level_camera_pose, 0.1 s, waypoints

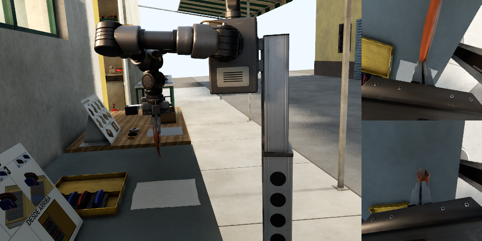R -141 295 1475, -1 100 0, 99 1 14, 2. L -115 296 1295, 0 100 0, 99 0 14, 3. Base. Camera 480, -1 20 98, 100 6 0
R465574619499600500599501514002 L471574574500600500599500514003 B500500500

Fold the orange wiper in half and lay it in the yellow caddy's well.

R465574618500600500599500515005 L471574574501600500599499514005 B515501553
